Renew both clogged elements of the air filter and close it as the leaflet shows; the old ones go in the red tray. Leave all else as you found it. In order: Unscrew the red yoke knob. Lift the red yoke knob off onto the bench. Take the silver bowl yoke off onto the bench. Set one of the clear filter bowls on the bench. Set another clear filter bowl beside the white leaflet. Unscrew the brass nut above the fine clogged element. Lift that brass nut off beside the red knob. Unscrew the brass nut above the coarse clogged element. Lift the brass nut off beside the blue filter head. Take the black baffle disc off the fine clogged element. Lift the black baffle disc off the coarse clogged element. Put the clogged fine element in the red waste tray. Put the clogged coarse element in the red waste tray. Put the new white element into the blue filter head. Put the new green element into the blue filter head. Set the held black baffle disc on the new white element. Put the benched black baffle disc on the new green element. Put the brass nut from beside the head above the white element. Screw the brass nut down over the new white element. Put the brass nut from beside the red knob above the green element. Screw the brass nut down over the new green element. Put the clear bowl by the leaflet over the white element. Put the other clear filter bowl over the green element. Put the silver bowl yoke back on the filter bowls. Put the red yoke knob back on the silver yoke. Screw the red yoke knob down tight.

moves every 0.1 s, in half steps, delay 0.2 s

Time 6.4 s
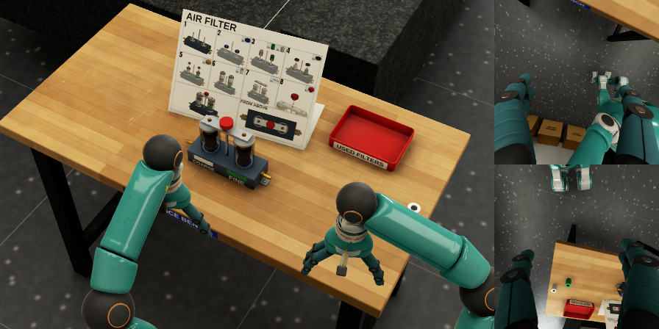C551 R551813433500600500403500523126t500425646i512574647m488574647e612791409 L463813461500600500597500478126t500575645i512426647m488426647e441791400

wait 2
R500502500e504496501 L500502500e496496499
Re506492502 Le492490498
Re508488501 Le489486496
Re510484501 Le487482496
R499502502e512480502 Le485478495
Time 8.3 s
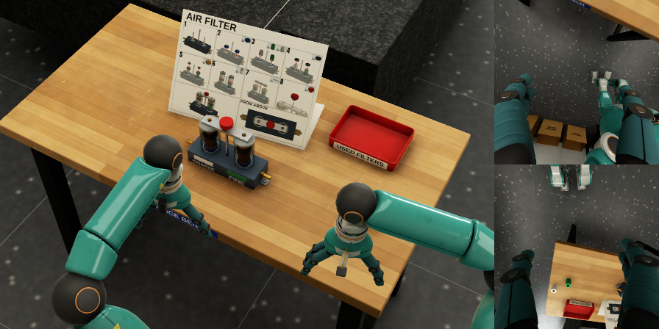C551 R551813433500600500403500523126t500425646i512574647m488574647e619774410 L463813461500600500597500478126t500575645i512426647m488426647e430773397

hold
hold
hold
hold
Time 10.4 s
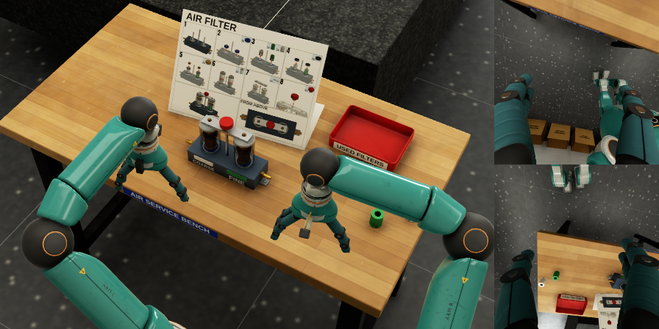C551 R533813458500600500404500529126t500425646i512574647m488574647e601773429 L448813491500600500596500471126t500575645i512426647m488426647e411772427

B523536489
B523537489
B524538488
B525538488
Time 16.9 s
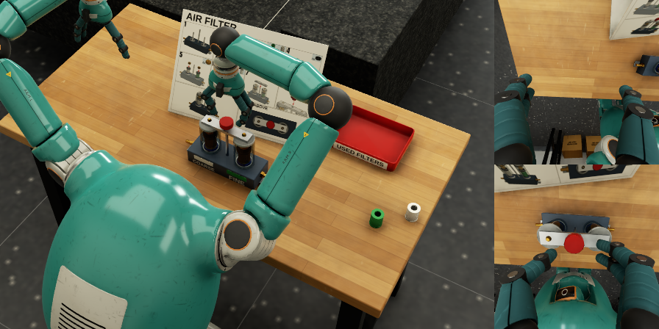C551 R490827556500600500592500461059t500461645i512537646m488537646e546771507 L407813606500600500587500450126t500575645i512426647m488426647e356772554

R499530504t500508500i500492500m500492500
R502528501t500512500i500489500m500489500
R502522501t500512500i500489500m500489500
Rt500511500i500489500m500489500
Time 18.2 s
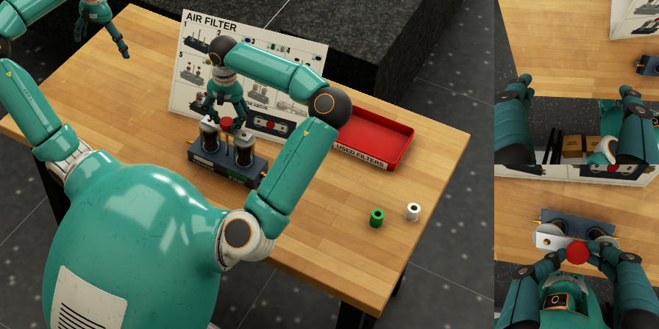C551 R489835558500600500597500474026t500478645i512521646m488521646e546774510 L407813606500600500587500450126t500575645i512426647m488426647e356772554

R501498498500412500500e510520509
R501498498500392500500
R501498498500388500500
R503498499500386500500e510528514
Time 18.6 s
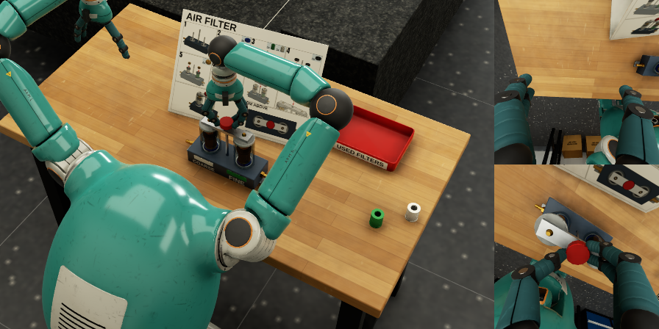C551 R489835557500600500596500527026t500479644i512521646m488521646e548778512 L407813606500600500587500450126t500575645i512426647m488426647e356772554

R503498499500386500500
R502498501500386500500
R502498501500386500500e508526513
R502498501500388500500
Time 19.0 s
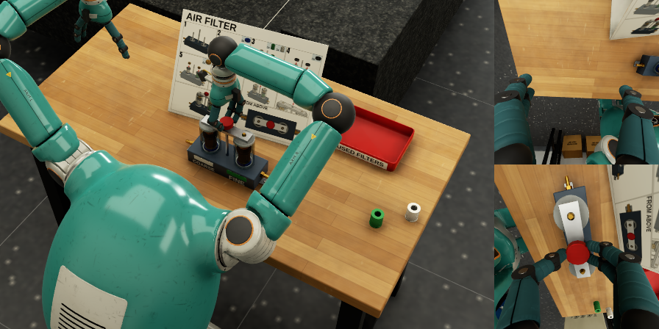C551 R489835557501600500544500590026t500479644i512521646m488521646e550785515 L407813606500600500587500450126t500575645i512426647m488426647e356772554

R501498503500388500500
R501498503500388500500e502526513
R501498503500386500500
R501498503500386500500
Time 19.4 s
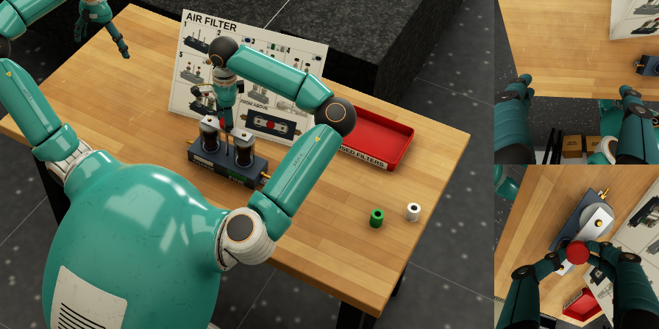C551 R489834557500600501463500593026t500479644i512521646m488521646e551791518 L407813606500600500587500450126t500575645i512426647m488426647e356772554

R501498503498386499500e501506503
R501498503500388500500e498496499
R499498502500388500500e498496499
R499498504500386500500e497498501
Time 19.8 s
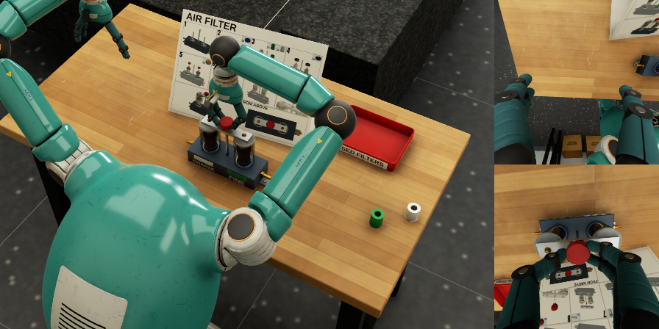C551 R489834557500600500406500535026t500479644i512521646m488521646e552794519 L407813606500600500587500450126t500575645i512426647m488426647e356772554

R499498504500386500500e497502503
R497498501500386500500e497498501
R497498501500386500500e497498501
R497498501500386500500e496494501
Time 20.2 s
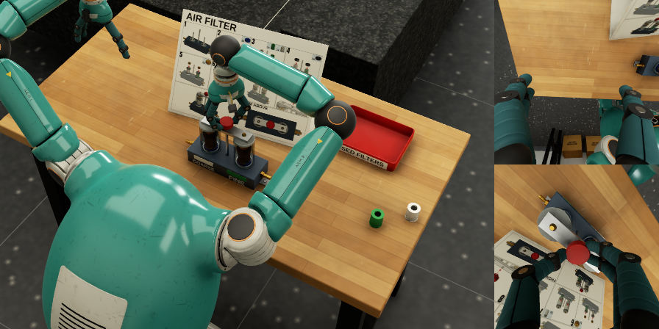C551 R490834557500600500412499453026t500479644i512521646m488521646e551794520 L407813606500600500587500450126t500575645i512426647m488426647e356772554

R497498501500386500500e497502503
R497498501502386501500e498496499
R498500499502388501500t500528486i500477491m500477491e500500500
R498500499500388500500t500510497i500492498m500492498e500500500
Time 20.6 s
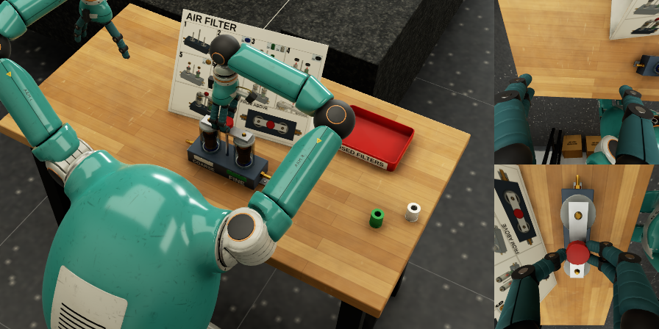C551 R489834558500600500476499403026t500479644i512521646m488521646e551794520 L407813606500600500587500450126t500575645i512426647m488426647e356772554

R498500499500394500500t500499500i500501500m500501500e497498501
R499500497500432500500t500498500i500502500m500502500
R499500497500484500500t500497500i500503500m500503500
R500500500500546500500t500497500i500504500m500504500
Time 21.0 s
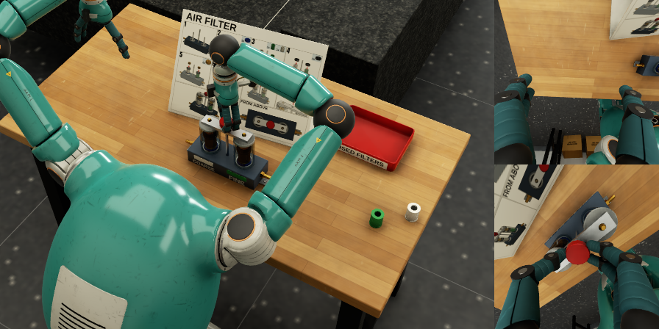C551 R489834558500600500544500410031t500475645i512523646m488523646e551794520 L407813606500600500587500450126t500575645i512426647m488426647e356772554

R499500502500594500500t500494500i500506500m500506500e498474487
R502498501500618500500
R503498499500622500500
R503500499500620500500t500498501m500502501e497470484
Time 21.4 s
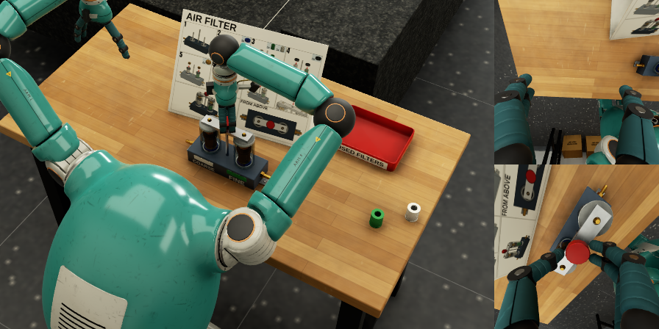C551 R489834558500600500489500401041t500470645i512528646m488528646e551790518 L407813606500600500587500450126t500575645i512426647m488426647e356772554

R500500500500620500500
R500500500500620500500i500501500
R503500499500616500500
R503500499500616500500
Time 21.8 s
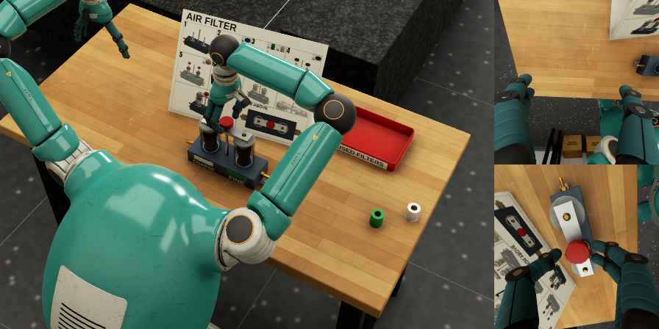C551 R489834558500600500416500446045t500468646i512530646m488530647e550784515 L407813606500600500587500450126t500575645i512426647m488426647e356772554

R501500498500620500500e490470484
R500500500500622500500
R500498500500620500500e487466481
R500498500500620500500
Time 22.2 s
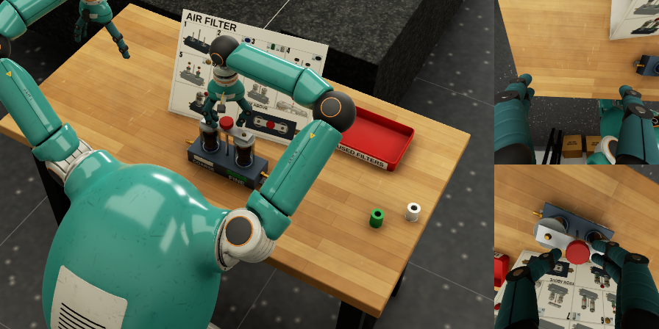C551 R489834557500600500405500530045t500468646i512530646m488530647e549778512 L407813606500600500587500450126t500575645i512426647m488426647e356772554

R499498497500622500500e483466480
R496500499500622500500
R498500499500620500500e479466481
R498500499500618500500
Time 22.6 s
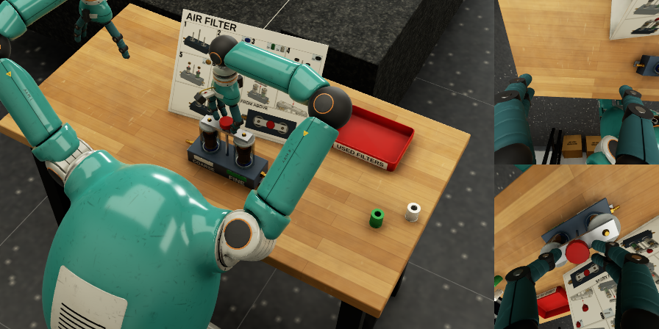C551 R489834557500600500475500597045t500468646i512530646m488530647e545771508 L407813606500600500587500450126t500575645i512426647m488426647e356772554

R498500499500616500500e495492496
R497500501500614500500e508512507
R499500502500614500500
R499500502500616500500e499498497
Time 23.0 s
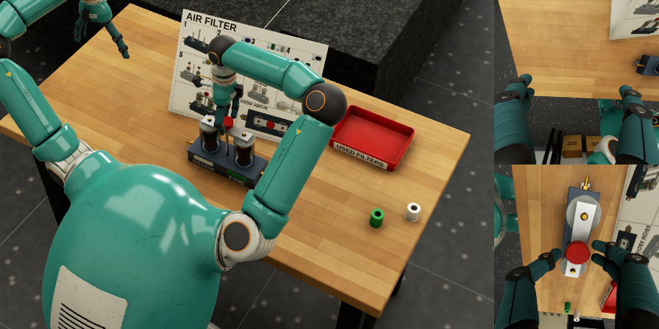C551 R489834557500600500548500588045t500468646i512530646m488530647e543769507 L407813606500600500587500450126t500575645i512426647m488426647e356772554

R498498499502616501500t500501500m500498500e500500500
R500500500500616500500t500510500i500492501m500490500e500498500
R501500503500618500500t500513500i500489501m500487500
R501500503500588500500i500488500
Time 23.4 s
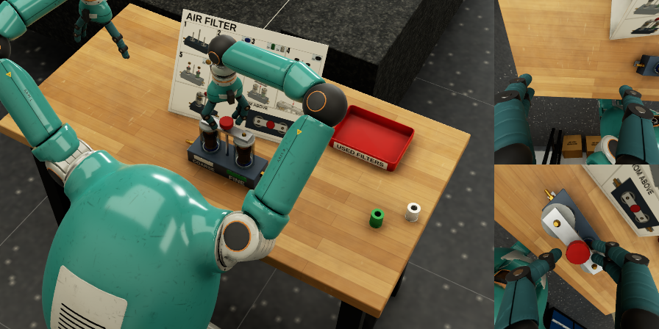C551 R489834557500600500598500521041t500471646i512529646m488528647e543768506 L407813606500600500587500450126t500575645i512426647m488426647e356772554

R500500500500540500500t500501500i500494500m500499500
R500502500500478500500t500510497i500493498m500491497e518528516
R500502500500422500500t500525489i500483493m500480492
R500502500500390500500t500536481i500473488m500471487
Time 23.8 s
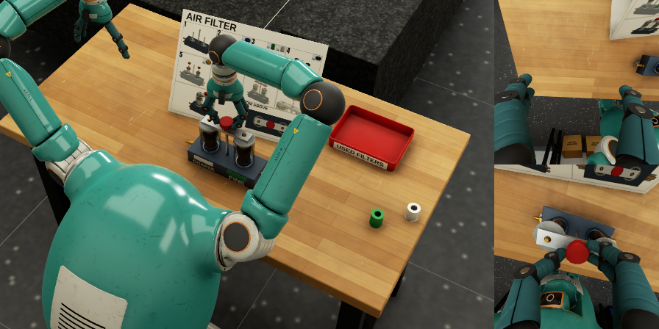C551 R489834557500600500600500490029t500477646i512522648m488523648e543768506 L407813606500600500587500450126t500575645i512426647m488426647e356772554

R501500498501378498500t500536480i500473488
R503500499500378500500t500536480i500473488m500471487
R503500499500380500500t500537479i500471487m500470486e514532515
R503498499500380500500m500469486
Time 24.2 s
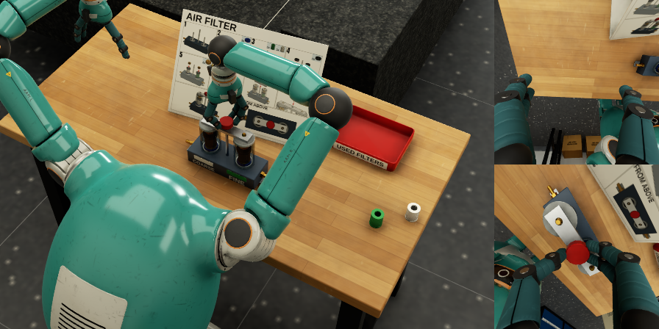C551 R489834557500600500573500568026t500479645i512521647m488521647e548777511 L407813606500600500587500450126t500575645i512426647m488426647e356772554

R504498501500380500500t500538478i500470486
R504498501500378500500e510528514
R502498501500378500500
R502498501500378500500
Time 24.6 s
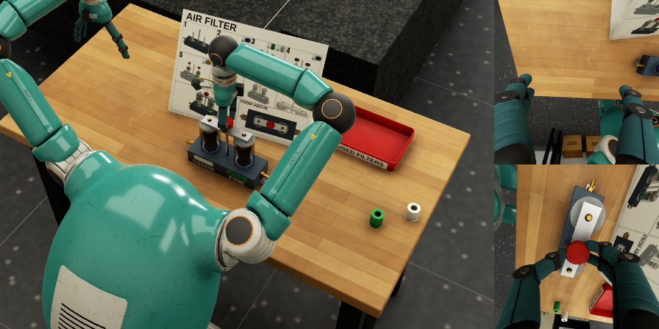C551 R489834557500600500493500600026t500479645i512521647m488521647e550784514 L407813606500600500587500450126t500575645i512426647m488426647e356772554

R501498503498380499500e503528516
R501498503500380500500
R501498503500378500500
R501498503500378500500e500526515
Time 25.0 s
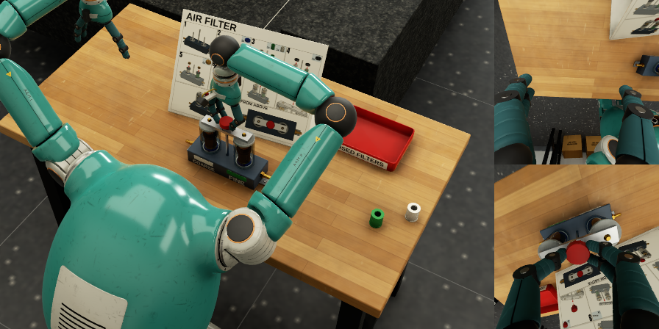C551 R489834557500600500418500557026t500479645i512521646m488521647e551790518 L407813606500600500587500450126t500575645i512426647m488426647e356772554

R499498504500380500500
R499498504500380500500
R499498502500378500500e495524515
R497498501501380498500e498508506
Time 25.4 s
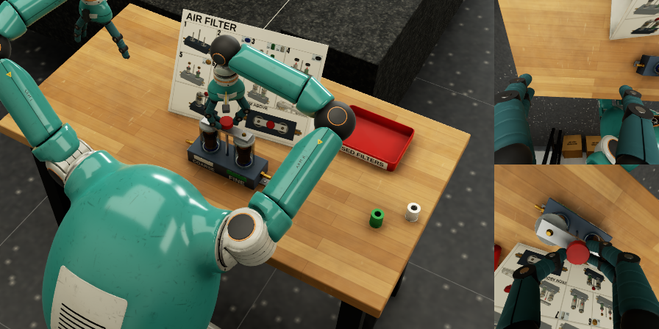C551 R490834557499600500404499472026t500479645i512521647m488521647e551797521 L407813606500600500587500450126t500575645i512426647m488426647e356772554

R497498501503382499500e497498501
R497498501500384500500e499492497
R497498501500384500500e497484495
R497498501500384500500t500523491i500482494m500481494e498494499
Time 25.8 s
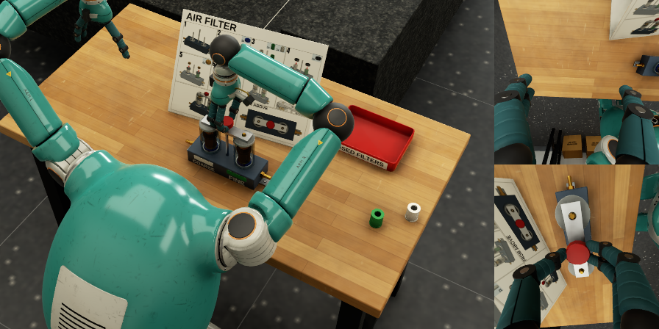C551 R489834558500600500470499405025t500479645i512521646m488521647e551798522 L407813606500600500587500450126t500575645i512426647m488426647e356772554

R496498501500384500500t500502500i500498500m500498500e499502502
R498500499500402500500t500499500i500501500m500501500e498496499
R498500499502446501500t500498500i500502500m500502500
Rt500497499i500503499m500503499
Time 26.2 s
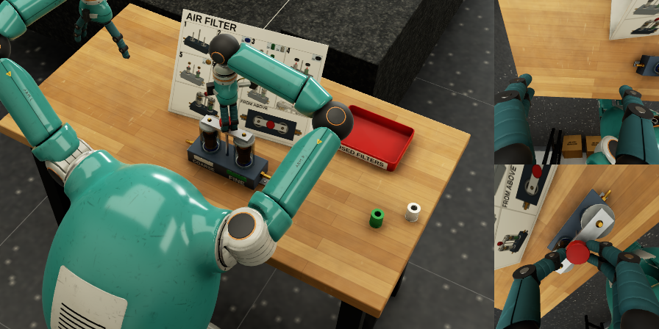C551 R489834558500600499539500408029t500477646i512523647m488523647e551797522 L407813606500600500587500450126t500575645i512426647m488426647e356772554

R500500500500498500500t500494499i500506499m500507499
Rt500492499i500507499m500507499
Rt500494500i500505500m500505500
hold
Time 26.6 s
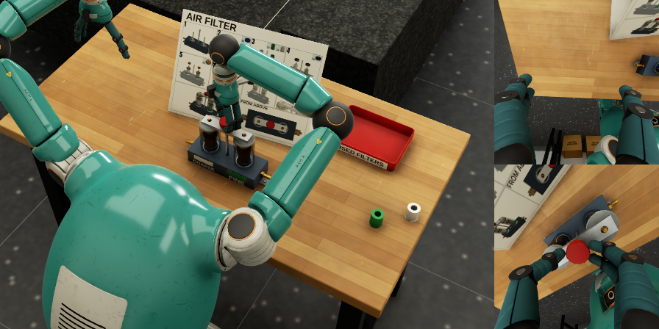C551 R489834558500600500546500411040t500471645i512528646m488529646e551797521 L407813606500600500587500450126t500575645i512426647m488426647e356772554

R500500500500518500500e499480491
R502500501500564500500e500460479
R502498501500604500500
R503500499500620500500e500466481
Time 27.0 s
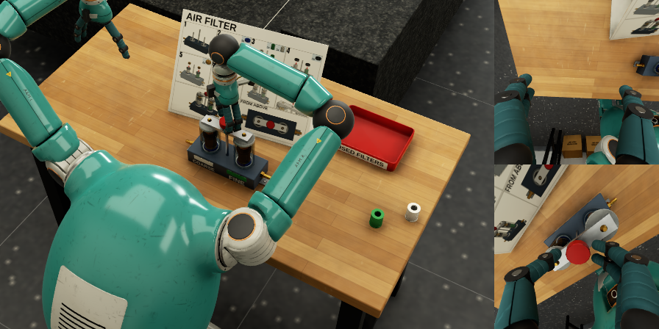C551 R489834558500600500526500404045t500468645i512531646m488531647e551793519 L407813606500600500587500450126t500575645i512426647m488426647e356772554

R503500499500620500500
R503500499500620500500e495468482
R501500498500620500500
R501498498500618500500
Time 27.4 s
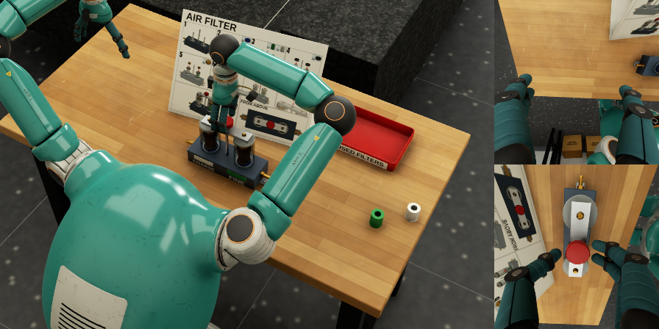C551 R490834558500600500442500419045t500468645i512531646m488531647e550786516 L407813606500600500587500450126t500575645i512426647m488426647e356772554

R501500498500616500500
R501500498500618500500
R500500500500620500500e490470484
R500500500500620500500
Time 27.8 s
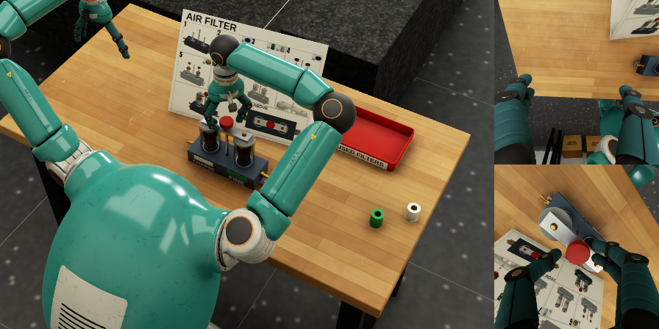C551 R490834557500600500400500492045t500468645i512531646m488531647e549781513 L407813606500600500587500450126t500575645i512426647m488426647e356772554

R498500499500622500500e487466481
R499500497500622500500
R501500498500622500500e483466480
R500500500500620500500
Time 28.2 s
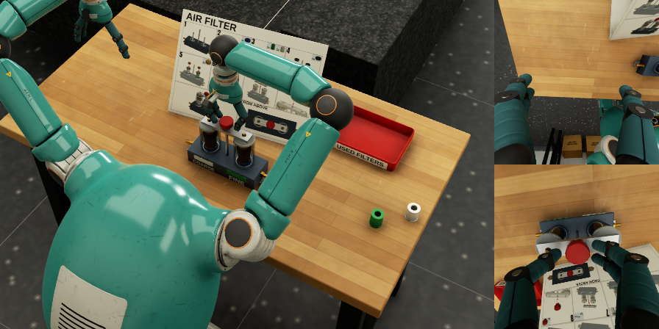C551 R489834557500600500432500573045t500468645i512531646m488531647e546774509 L407813606500600500587500450126t500575645i512426647m488426647e356772554

R498498499502620501500
R498500499502618501500e492486493
R500500500500616500500
R499500502500616500500e496498501
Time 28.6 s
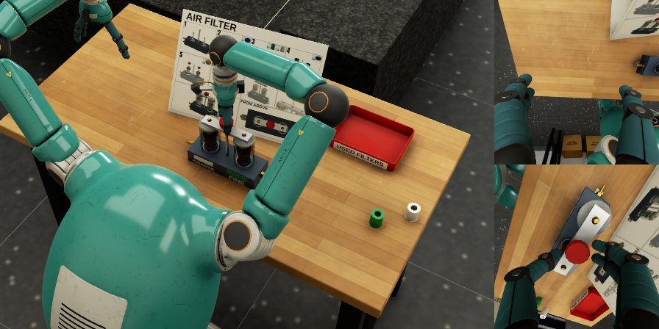C551 R489834557500600500514500599045t500468645i512531646m488531647e544769506 L407813606500600500587500450126t500575645i512426647m488426647e356772554

R497500501500614500500e497502501
R497500501500614500500e499504504
R497498501500616500500t500503500i500497500m500497500e501504504
R500500500500618500500t500511500i500489500m500488500
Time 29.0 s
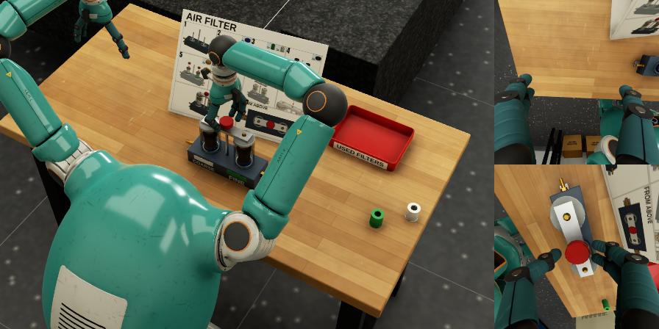C551 R489834557500600500583500555045t500468645i512531646m488531647e543768506 L407813606500600500587500450126t500575645i512426647m488426647e356772554

R500502500500614500500t500511500i500488500
R500500500500576500500t500511500i500489500m500489500
R499500502500524500500t500508497i500495498m500494498e503504503
R500502500500460500500t500523490i500483493m500483493e531548529
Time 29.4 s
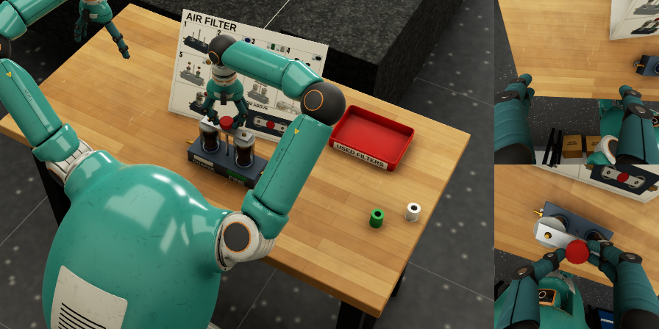C551 R489834557500600500599500483029t500476646i512522647m488522647e541766505 L407813606500600500587500450126t500575645i512426647m488426647e356772554

R500502500500408500500t500535480i500473487m500472487e544574541
R502500501500384500500t500535479i500471486m500471486
R502498501500378500500t500537479i500469486m500469486
R502498501500378500500
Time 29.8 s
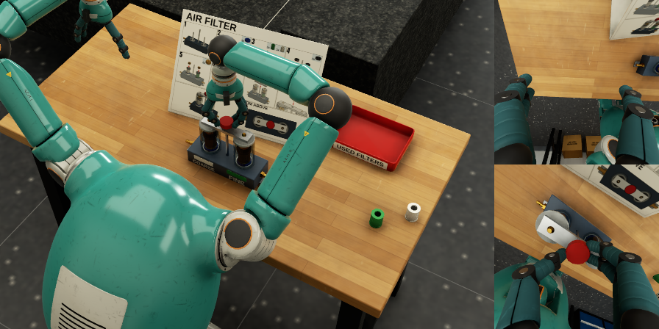C551 R489834557500600500593500536026t500479645i512522646m488521646e547777511 L407813606500600500587500450126t500575645i512426647m488426647e356772554

R502498501500378500500e510528514
R501496503500380500500e506516508
R499496502500384500500
R499496502500384500500e505522512
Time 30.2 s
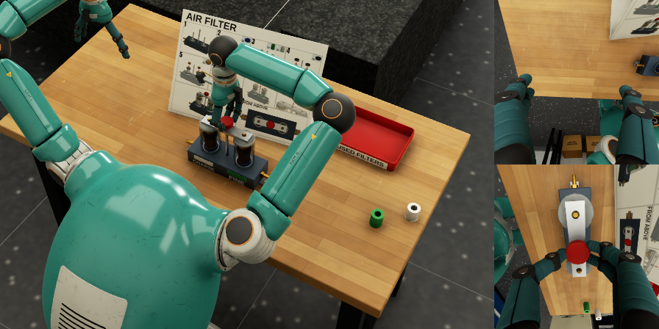C551 R489834557501600500531500595025t500479644i512522646m488521646e550783514 L407813606500600500587500450126t500575645i512426647m488426647e356772554

R501496503499380502500
R499496502500378500500
R499496502500378500500e502526515
R499496502500378500500
